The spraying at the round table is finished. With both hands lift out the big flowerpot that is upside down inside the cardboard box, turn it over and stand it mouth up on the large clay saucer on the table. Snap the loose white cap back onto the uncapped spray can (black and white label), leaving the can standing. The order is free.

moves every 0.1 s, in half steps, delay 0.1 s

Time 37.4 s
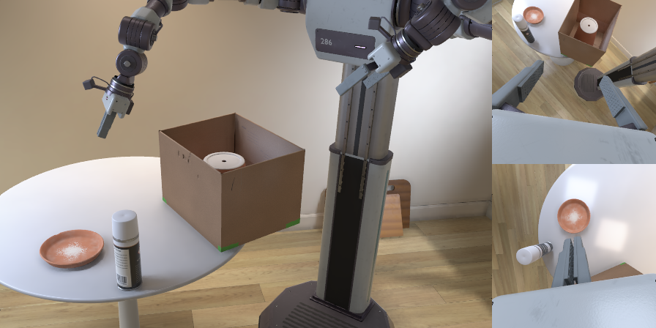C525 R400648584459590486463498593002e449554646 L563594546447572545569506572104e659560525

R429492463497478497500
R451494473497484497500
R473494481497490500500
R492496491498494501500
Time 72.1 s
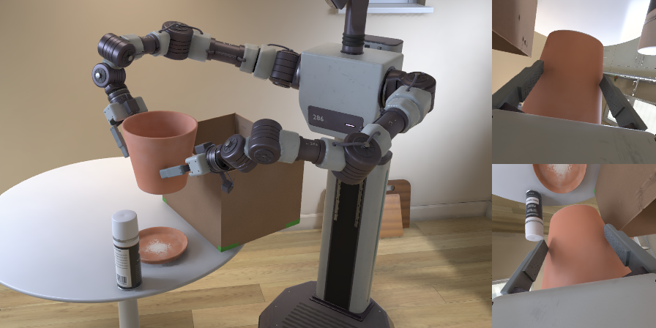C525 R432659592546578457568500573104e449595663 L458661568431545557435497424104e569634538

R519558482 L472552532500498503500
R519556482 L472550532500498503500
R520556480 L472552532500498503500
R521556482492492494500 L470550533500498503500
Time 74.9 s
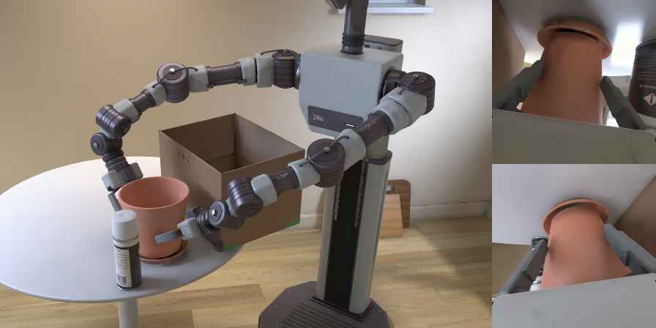C525 R426710593546579459567501575104e448624651 L453711570434555551437497423104e555646557

R519494492495492497500 L500488516502498506500
R512492498496492498500 L508488509501498504500
R505492503499494498500 L513488502
R499492508 L516490497501500502500
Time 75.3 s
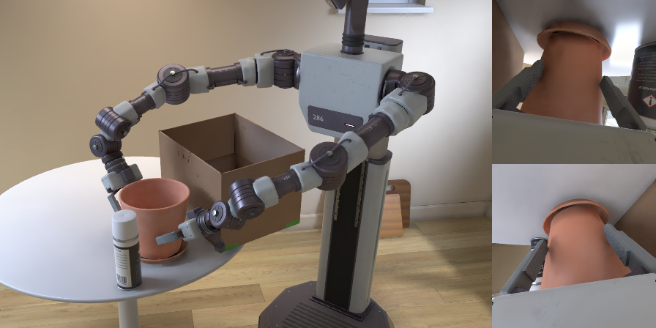C525 R426711593547579459565501576104e449625649 L454711570434556550438496422104e557648556

R498494510500498500500 L515492496
R498498510 L515498496
hold
hold
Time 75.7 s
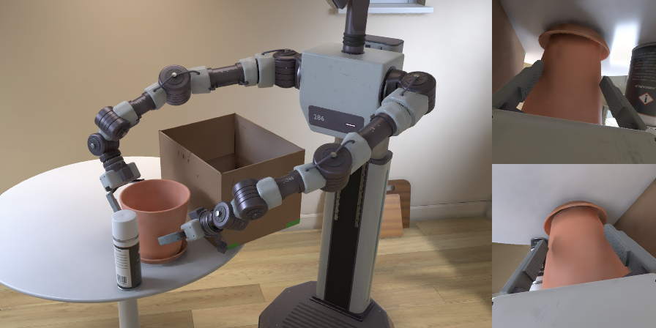C525 R424711595547579460564501577104e449625646 L455711569434555550438496422104e558649554

hold
hold
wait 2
R507496502
R508496504 L508494504
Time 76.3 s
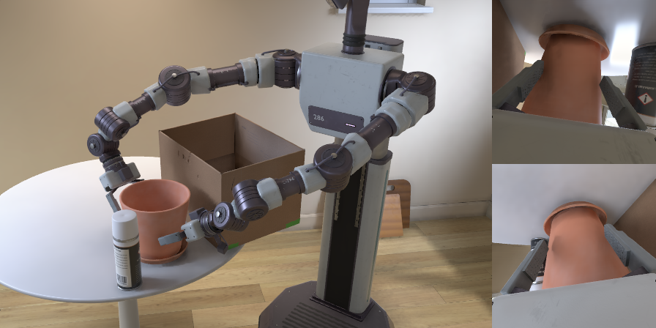C525 R424711595547579460564501577104e449625646 L455711569433555550438496422104e559649554

hold
hold
hold
hold
R500492506 L510492499
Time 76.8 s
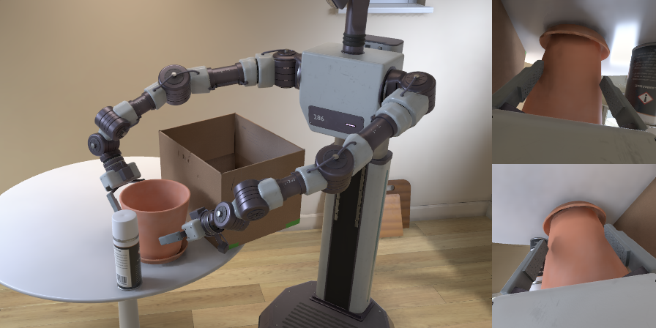C525 R425710595547579460564501577104e449625647 L456711569433555550438496422104e560649553

R492484512 L518486493
R480476520 L530478483
R474470525 L537472476
R478472524 L534476479
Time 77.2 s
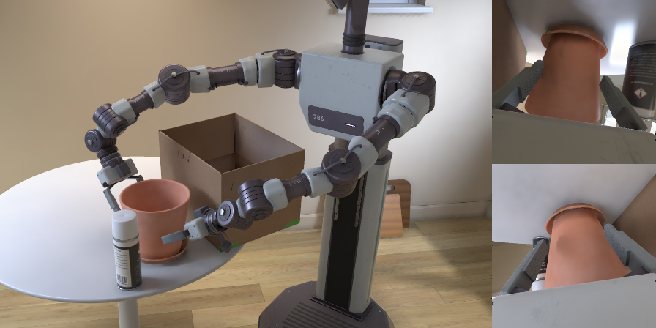C525 R421708598547579460564501577104e449624646 L459708567433555550438496422104e563650550

R486480517 L525482486
R495490510 L513490497
L506494500
R505496503
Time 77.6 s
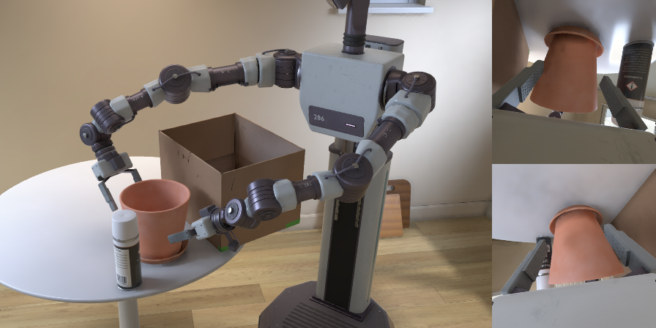C525 R418705600547579460564501577104e450624645 L463705564433555550438496422104e569651545

L504496502
hold
R506494500 L506494500
R506486500e502494496 L504486502e491480502
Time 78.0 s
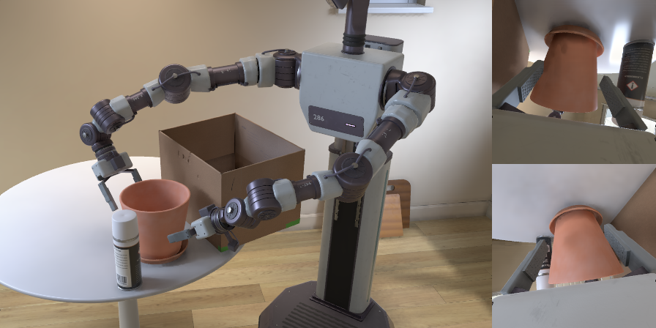C525 R418705600547579460564501577104e449623645 L462705564434555550438496422104e569651545

R506474500e502480496 L504474502e491466502
R507460502e502468496 L504460502e491456505
R507450502e502462493 L505452503e493452504
R506440500e502454493 L504442502e493446501
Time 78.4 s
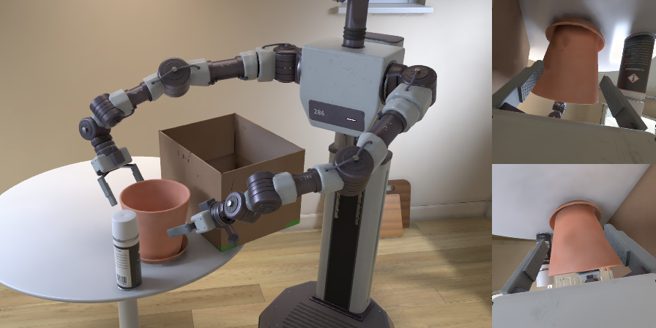C525 R418699600547579460564501577104e449619646 L462700564433555550438496422104e569646544

R504442502e502454493 L504442502e493446501
R505446503e502458493 L506446500e493448504
R507448502e504460492 L504450502e491448505
R506450500e502462490 L504452502e490448506
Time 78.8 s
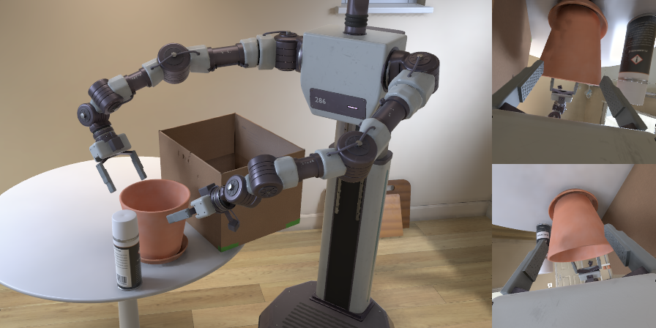C525 R418688600547579460564501577104e449608646 L462688564433555550438496422104e569636544

R506448500e502460490 L504448502e491448505
R507452502e502462490 L504452502e491448505
R507450502e504460492 L504450502e491448505
R507452502e504462492 L504452502e490450506
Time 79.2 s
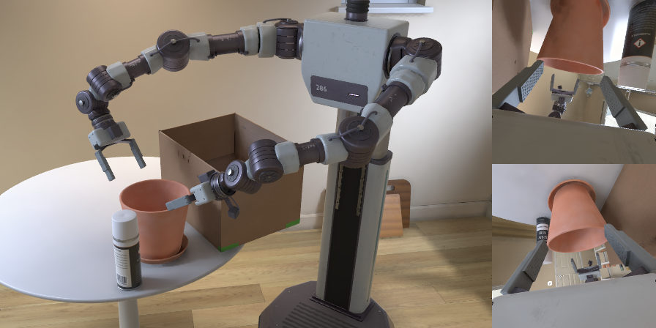C525 R418679600547579460564501577104e449598646 L462679564434555550438496422104e569626544

R506450500e502462490 L504450502e491450505
R506452500e502464490 L505454503e491450505
R506452500e502462490 L505452503e491450505
R507450502e502462490 L504450502e490448506
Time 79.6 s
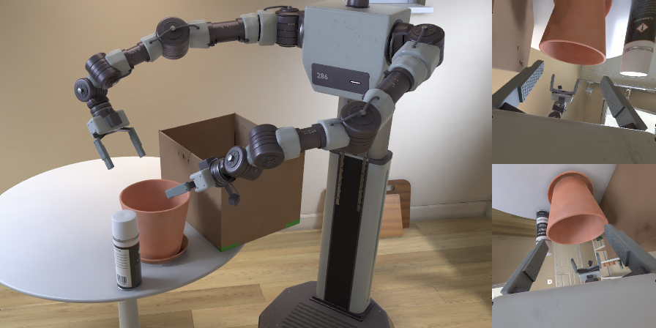C525 R418669600547579460564501577104e449589646 L462670564434555550438496422104e569617544

R507454502e502466490 L504454502e490450506
R507462502e504474489 L504464502e487454509
R507476502e505486488 L505476503e488466510
Re502498490
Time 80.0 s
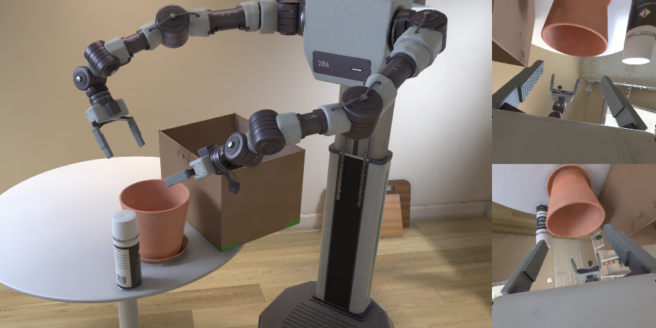C525 R418661600547579460564501577104e449580646 L462662564434555550438496422104e569608544

hold
L504498502
R504494502
hold
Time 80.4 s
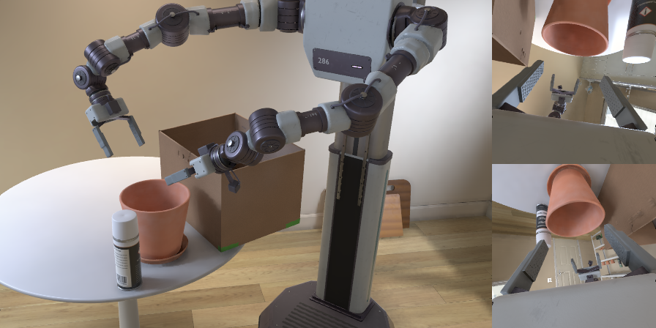C525 R418661600547579460564501577104e449579646 L462662564434555550438496422104e569607545

hold
R511496501500498503500 L512496498
R518494500500496506496 L522494495
R533492498501492510500 L541492489
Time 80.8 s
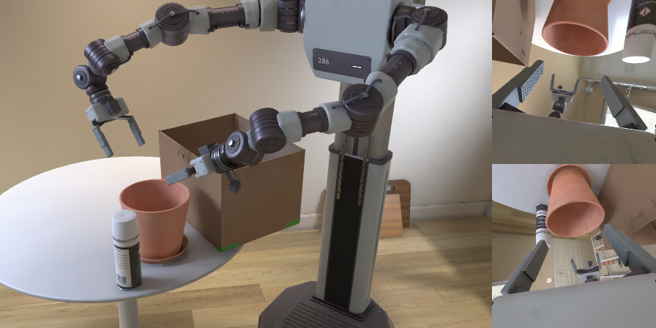C525 R418661600547579460563502578104e449579646 L463661563433555550438496422104e569607544

R548488498501486517492 L560490484
R563486497501478523500 L579488475
R570482496501474526497 L593486471
R573482493502472527500 L602484469
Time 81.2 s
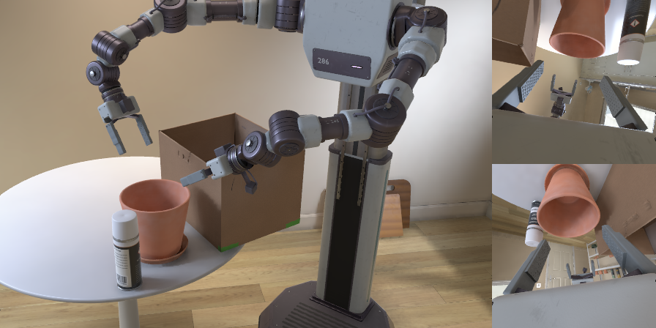C525 R427659599541585466553508584095e447571657 L475660559433555550438496422104e581610538

R572482492503472529496 L601484467
R572484492503470529500 L602486466
R569484491501472528496 L599488465
R569484491501472528500 L601486467
